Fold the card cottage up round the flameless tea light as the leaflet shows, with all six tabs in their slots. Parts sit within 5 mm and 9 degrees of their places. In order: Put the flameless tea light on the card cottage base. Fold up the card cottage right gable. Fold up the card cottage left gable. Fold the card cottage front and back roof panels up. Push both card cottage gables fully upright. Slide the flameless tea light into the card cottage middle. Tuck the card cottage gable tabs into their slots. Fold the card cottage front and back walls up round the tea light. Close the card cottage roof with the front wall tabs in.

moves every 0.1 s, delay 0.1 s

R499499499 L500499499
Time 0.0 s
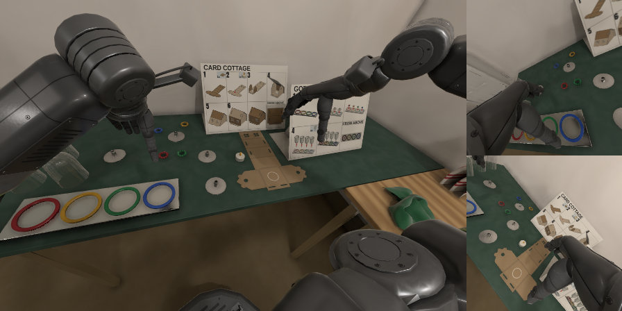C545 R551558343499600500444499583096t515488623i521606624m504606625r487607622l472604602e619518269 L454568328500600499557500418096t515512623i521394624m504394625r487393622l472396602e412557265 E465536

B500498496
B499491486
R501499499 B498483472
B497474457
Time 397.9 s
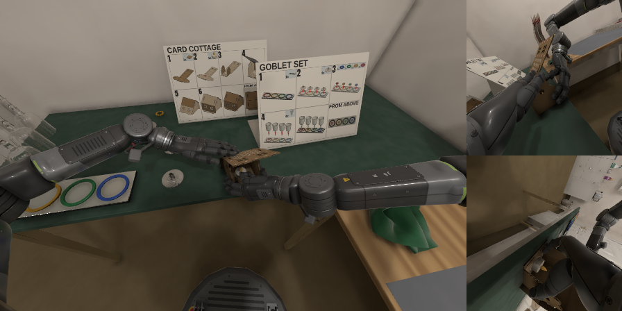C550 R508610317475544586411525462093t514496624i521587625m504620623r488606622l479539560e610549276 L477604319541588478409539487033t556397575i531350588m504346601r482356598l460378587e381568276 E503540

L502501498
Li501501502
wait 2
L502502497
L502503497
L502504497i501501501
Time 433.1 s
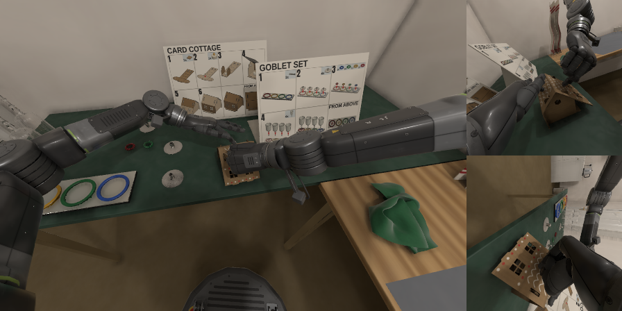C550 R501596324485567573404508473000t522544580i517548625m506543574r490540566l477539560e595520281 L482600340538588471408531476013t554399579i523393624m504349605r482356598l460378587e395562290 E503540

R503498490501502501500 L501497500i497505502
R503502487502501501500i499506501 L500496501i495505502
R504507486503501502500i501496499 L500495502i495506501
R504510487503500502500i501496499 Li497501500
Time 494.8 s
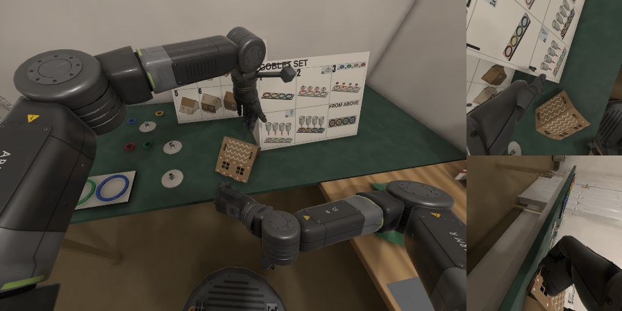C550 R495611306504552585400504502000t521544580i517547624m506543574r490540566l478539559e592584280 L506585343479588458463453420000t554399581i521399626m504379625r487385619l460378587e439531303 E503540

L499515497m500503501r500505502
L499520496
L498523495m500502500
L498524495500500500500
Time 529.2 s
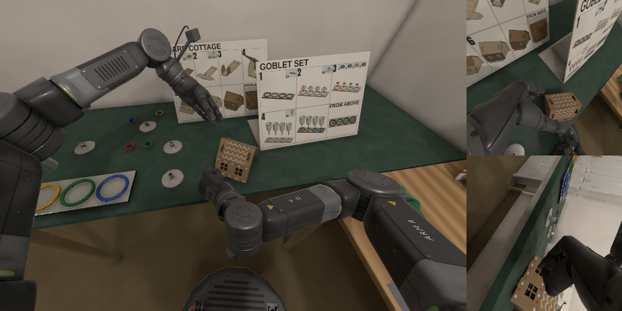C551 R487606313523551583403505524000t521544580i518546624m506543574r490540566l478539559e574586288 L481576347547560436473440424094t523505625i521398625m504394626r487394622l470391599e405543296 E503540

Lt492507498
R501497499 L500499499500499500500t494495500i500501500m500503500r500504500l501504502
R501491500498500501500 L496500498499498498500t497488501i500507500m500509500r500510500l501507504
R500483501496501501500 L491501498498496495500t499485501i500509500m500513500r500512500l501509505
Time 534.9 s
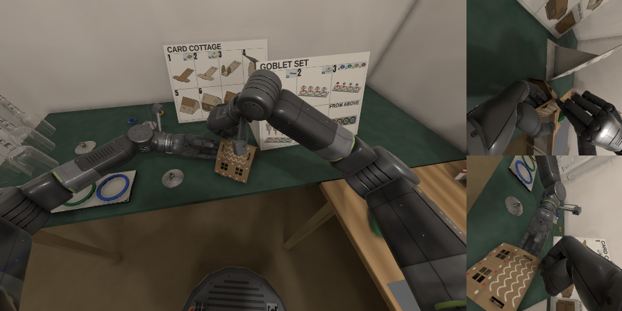C550 R491587340515591538404504528000t521544580i518545623m506543574r490540566l478539559e574573293 L482592335590481461459431440049t515485625i521421626m504421625r487420621l472418609e384579274 E503540

Ri499509503 L503497497497501502500
Ri499508502 L503497496497501501500
Ri498509502 L502496495
Ri498508502 L503496495
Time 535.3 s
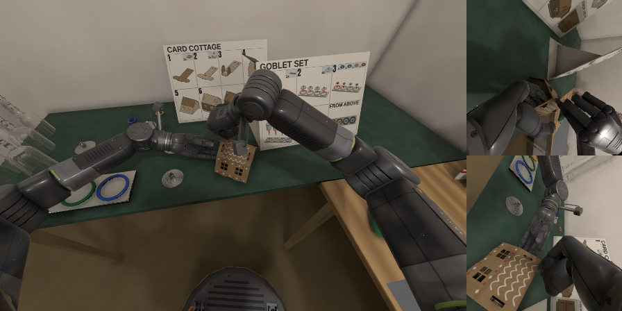C550 R491587340515591538404504528000t521544580i518544623m506543574r490540566l478539559e574573293 L482591334590482461461428442050t515485625i521421626m504420625r487420621l472418609e383578274 E503540

L503496495499500500500
R502506500 L503496495
L502495495499501500500m500502501
Ri498510503 L502495495r500502500
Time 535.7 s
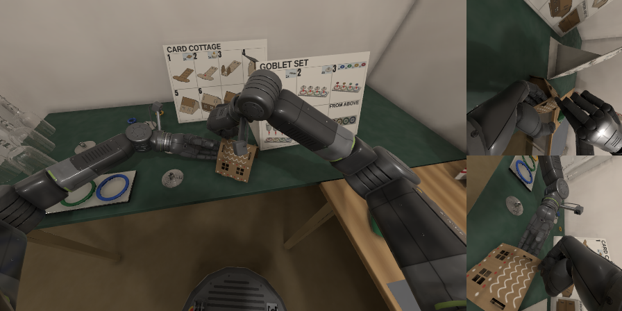C551 R491587340515591538404504528000t521544580i518543623m506543574r490540566l478539559e574573293 L482591333591482462461428443051t515485625i521420626m504418625r487418622l472418609e382577273 E503540

Ri498511503
L502496496i501503500m500505500r500504500
Ri498512504 Lr500505500
Ri498513504 Li501504499m500506499
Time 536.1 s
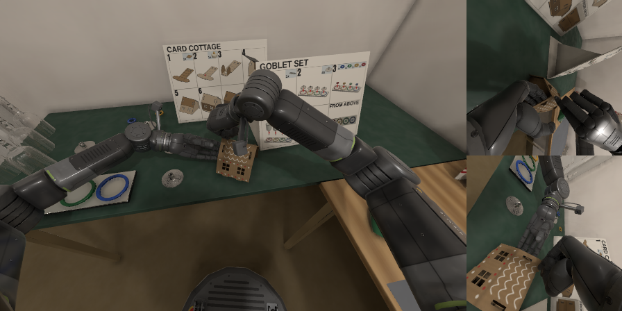C551 R491587339515591538404504528000t521544580i518543623m506543574r490540566l478539559e574573293 L482590333590482461461427443052t515485625i521418626m504417626r487417622l472418609e382577273 E503540

Ri498513504 Lm500507499r501506499
Ri497516504 Li500505500
Ri497516504 Li500505500m500507499r501505499
Ri497517504 Lr500505499
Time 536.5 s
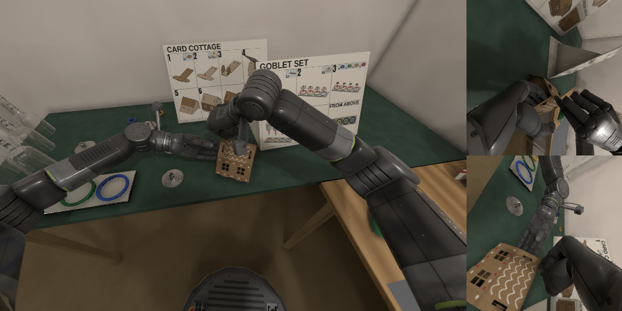C551 R491587339515591538404504528000t521544580i517547624m506543574r490540566l478539559e574572293 L482590333590482461461427443051t515485625i522419625m504419626r488420622l472418609e382577273 E503540

Lm500507499
Li499505500
Ri498515504 Lm501506499r500504500
R503507501 L502496497m501506499
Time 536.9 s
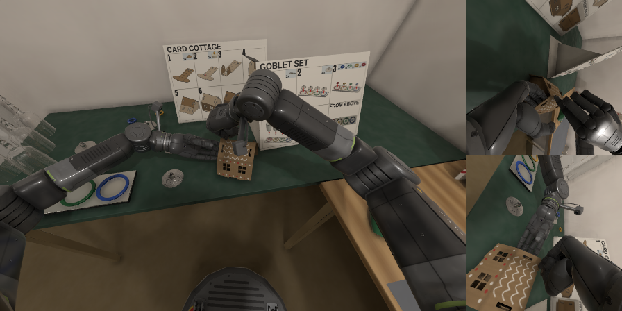C551 R491587339515591538404504528000t521544580i517548624m506543574r490540566l478539559e574573293 L482590333590482462461427443050t515485625i521420625m504420626r487421621l472418609e382577273 E503540

Li500505500r500503500
R504508501i498513503 L501495497
L501494497r500502500
R504509500i498513503 L500493497m500506498
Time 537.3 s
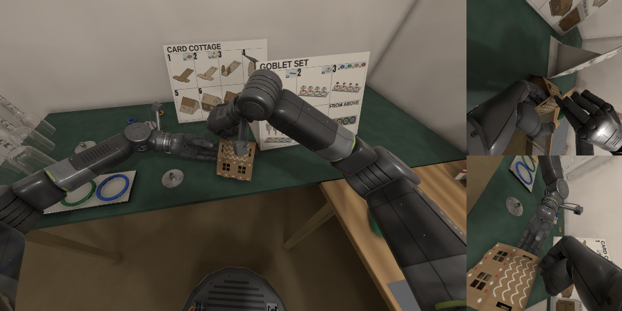C550 R491587339514591538404503528000t521544580i517549625m506543574r490540566l478539559e574573293 L482590333590481461461427444050t515485625i521420626m504421626r487422622l472418609e382577273 E503540

Ri498513503 L500494497i500506499
Ri498512503 L500494497r500501500
Lm500497501r500498500
Lm500495502r500497500
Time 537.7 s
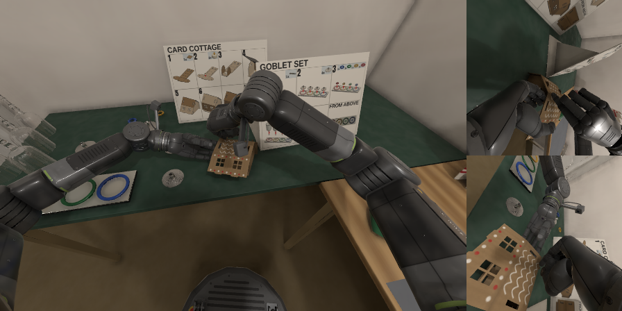C550 R491587339514591538404503528000t521544580i516554626m506543574r490540566l478539559e574573294 L482589332590481461460427444045t515485625i521424625m504426624r487423622l472418609e382576273 E503540

Ri499507502
Ri499505501 Li500501501m500496501
Ri499504501 Lm500495501
Ri499503501 Li499500500
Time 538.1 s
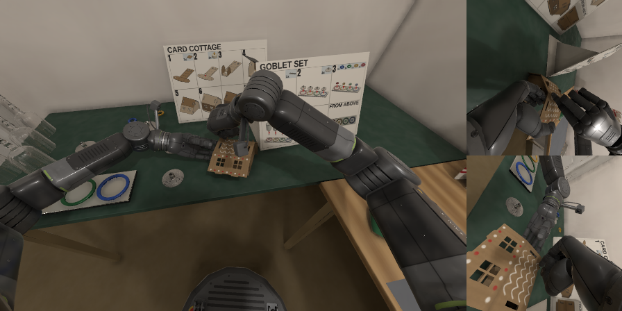C550 R491587340514591538404503528000t521544580i517552625m506543574r490540566l478539559e574573294 L482589332590481461460427444047t515485625i521423625m504423625r487420622l472418609e382576273 E503540

Ri500502501 Lm500496501
Ri500501501 Lm500497500
Ri500501500 L501500500i501499500
Ri500499500 Li501498500m500500499
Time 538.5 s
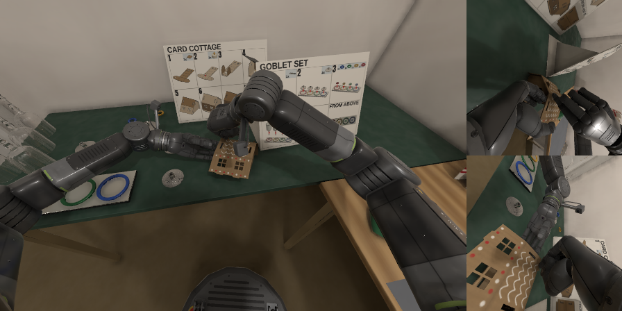C550 R492587340514591538404503528000t521544580i517547624m506543574r490540566l478539559e574573293 L482589332590481461460427444049t515485625i520423625m504419625r487420622l472418609e382576273 E503540

Ri500499500 Lm500502500
hold
hold
Ri499505501
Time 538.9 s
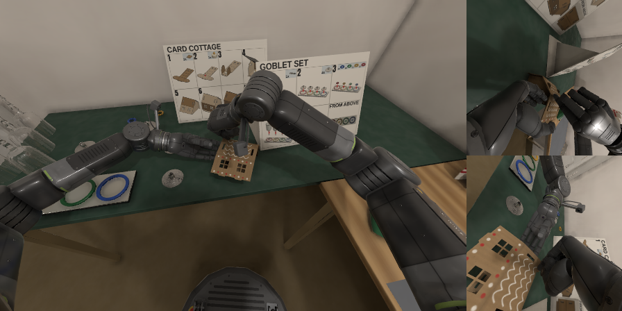C550 R492587340515591538404504528000t521544580i518542622m506543574r490540566l478539559e574573293 L482589332590481461460427444049t515485625i521421625m504420625r487420622l472418609e381576273 E503540

L500499500t500496500i500503500m500503500r500503500l500504500
L495499501t500495500i500505500m500505500r500505500l500505500
Ri499505501 L489499501499500501500t500494500m500505500r500505500l500505500
Ri499506501 L487499499498499503500i500505500m500505500r500505500l500504500
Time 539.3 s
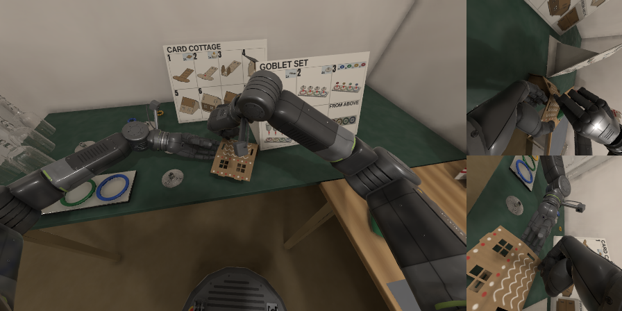C550 R492587340515591538404504528000t521543580i518543623m506543574r490540566l478539559e574573293 L480589332590481461460427444041t515481625i521425625m504425625r487425622l472423609e381576272 E503540

Ri499506502 L488500496498499505500t500495499i500502500m500501500r500503500
Ri499507502 L492502492498499507500t501488497i500506499m500503499
Ri499507502 L494505490497499508500t500500499i500501500m500501500
Ri499508502 L497506487496499508500t500503500
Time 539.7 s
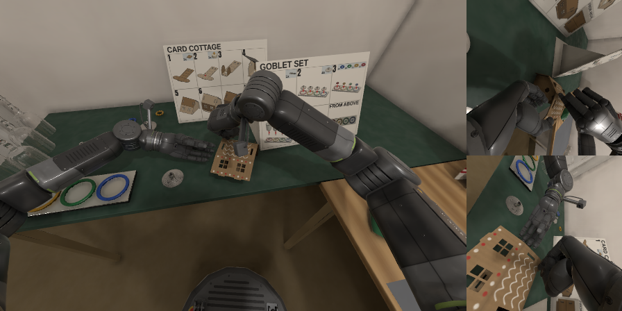C550 R492587340515591538404504528000t521543580i518543623m506543574r490540566l478539559e574573293 L476590330592487463468422446028t515472623i521430625m504428625r487428622l472425609e377572270 E503540

Ri499508502 L498508486496499508500
Ri499509502 L499509484496499509500
Ri498510503 L500508484496499509500t500501501
L501507483496499509500
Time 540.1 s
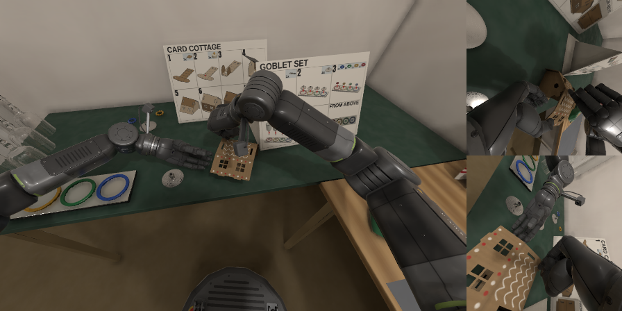C550 R492587340515591538404504528000t521543580i518544623m506543574r490540566l478539559e574573293 L475594325593495465476417450035t515478624i521429625m504428625r487428622l472425609e375570268 E503540

Ri498511503 L501506484497499508500e494487495
Ri498511503 L504504485497499507500
Ri498511503 L508501487498499505500
Ri498511503 L515499491
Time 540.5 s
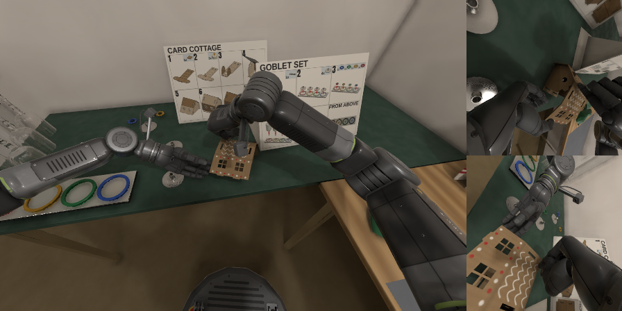C550 R491587340514591538404503528000t521544580i517549625m506543574r490540566l478539559e574573293 L476597319594503466486413453035t515478625i521429625m504428625r487428622l472425609e373565266 E503540

Ri499509502 L520499494
L520498497
Ri499507502 L515497498
Ri499506502
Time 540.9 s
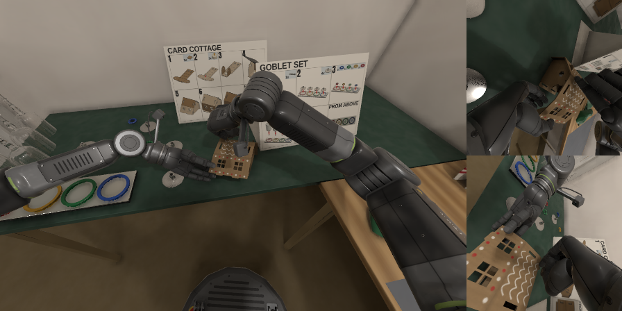C550 R491587340514591538404503528000t521544580i517552625m506543574r490540566l478539559e574573294 L483596318594504467487413453035t515478625i521429625m504428625r487428622l472425609e375566270 E503540

Ri499505501 L503499499
hold
Ri500503500
R503508501i499504501
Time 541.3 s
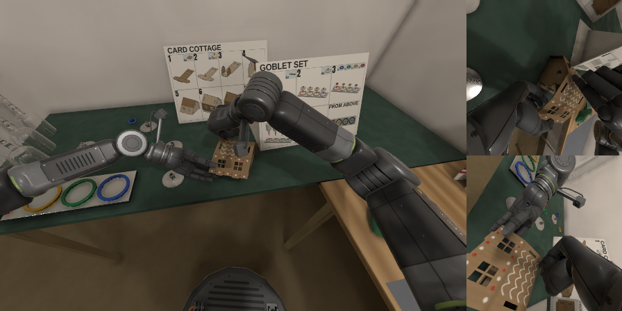C550 R491587340514591538404503528000t521544580i517550625m506543574r490540566l478539559e574573294 L483596317594504467487413453035t515478625i521429625m504428625r487428622l472425609e375566270 E503540

hold
Lt500497500i500501500m500502500r500502500l500502500
Ri499505501 Lt500494500i500504500m500505500r500505500l500505500
Lm500505500r500505500l500505500
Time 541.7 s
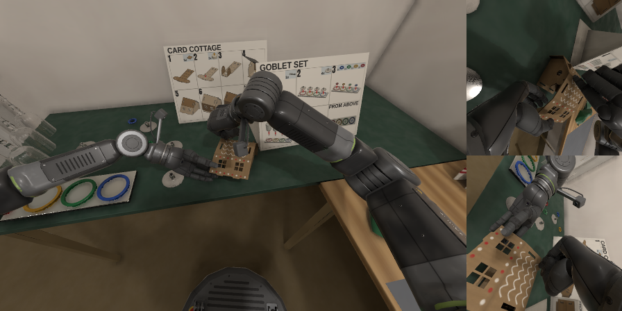C550 R491587340514591538404503528000t521544580i517548625m506543574r490540566l478539559e574573294 L483596317594504467487413453033t515477625i521429625m504429625r487429622l472426609e375566270 E503540

Lt500495500i500504500m500505500r500505500l500505500
Ri499507502 Lt500495500i500504500m500505500r500505500l500505500
Lt500495500i500504500m500505500r500505500l500505500
Ri499508502 Lt500495500i500504500m500505500r500505500l500505500
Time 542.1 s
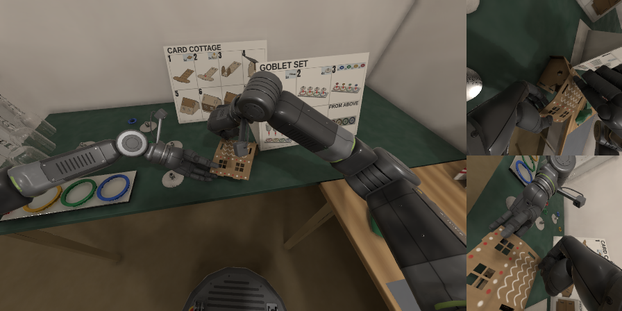C550 R492587340514591538404503528000t521544580i517547624m506543574r490540566l478539559e574573293 L483596317594504467487412453020t515470625i521434625m504436625r487435622l472433609e375566270 E503540

Lt500495500i500504500m500505500r500505500l501505500
Ri499508502 Lt500495500i500504500m500505500r500505500l501505500
Ri499509502 Lt500495500i500505500m500505500r500505500l500505500
Lt500495500i500505500m500505500r500505500l500505500
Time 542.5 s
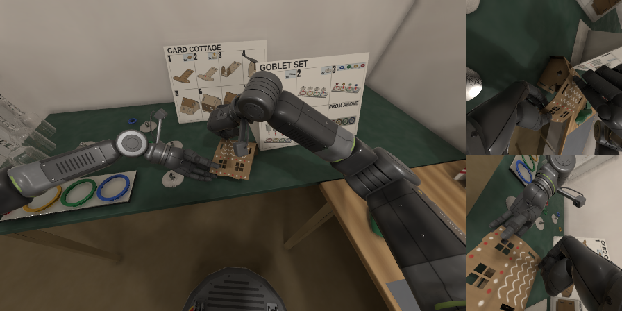C550 R492587340514591538404503528000t521544580i517547624m506543574r490540566l478539559e574573293 L483596317594504467487412453009t515464625i521439625m504442626r487442622l473439609e375566270 E503540

Lt500495500i500505500m500506500r500505500l500505500
Ri498510503 Lt500494500i500505500m500505500r500505500l500505500
Lt500498499i500505500m500501499l500504500
Lt500497499i500503500m500502499r500503500l500503500
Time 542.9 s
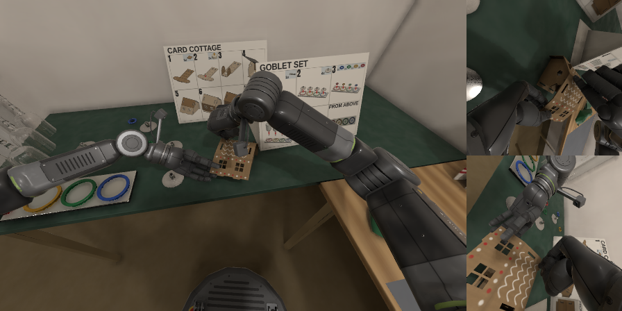C550 R492587340514591538404503528000t521544580i517548625m506543574r490540566l478539559e574573294 L483596317594504467487413453000t515461626i521445626m504447626r487448622l472446609e375566270 E503540

Ri499508502 Lt500491496i500504498m500504498r500504500l500504500
Lt501483494i499507497m500506498
Ri499506502 Lt502477491i499510495m500507497
L502500500501501500500
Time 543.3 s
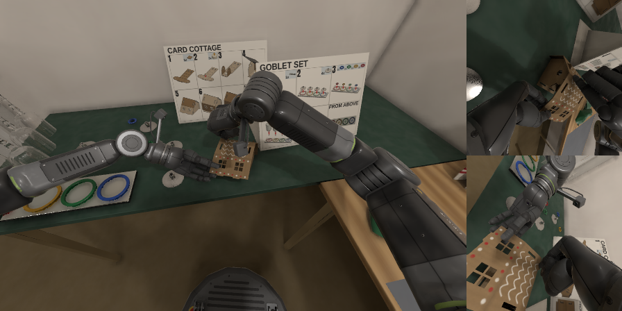C550 R492587340514591538404503528000t521544580i517549625m506543574r490540566l478539559e574573294 L483596317594504467487412453000t515459624i521445626m504447626r487451622l472450609e375566270 E503540

L501501501504501500500t502480492
L501502502507501499500i499511496
Ri500503501 L501502503511502499500
Ri500502501 L501502503514503498500
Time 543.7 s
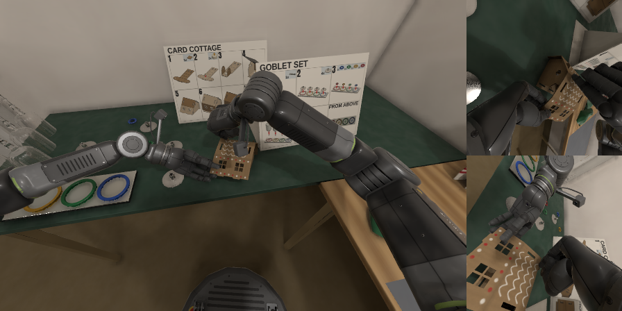C550 R491587340514591538404503528000t521544580i517550625m506543574r490540566l478539559e574573294 L483597318594505465485416448000t515458624i521445625m503447626r487451622l472450609e375566270 E503540

L501502504516503498500
Ri499504501 L501502504516502498500r501504498
L501501505515502498500
Ri499504501 L501500505516502498500
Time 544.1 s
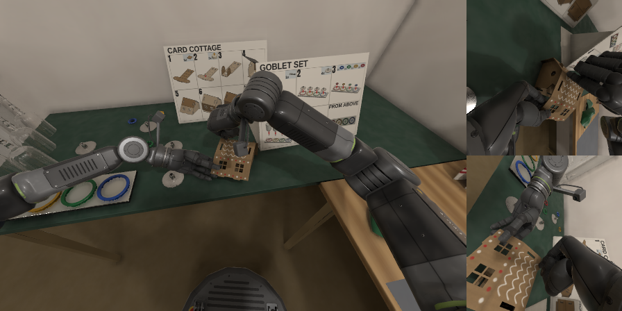C550 R492587340514591539404503528000t521544580i517549625m506543574r490540566l478539559e574573294 L484598319592510463481428433000t515459624i520445626m503448626r487452622l472450609e375569268 E503540

L502500506516501498500
L502500506516501498500
L502499507516501498500
L502499507516501498500
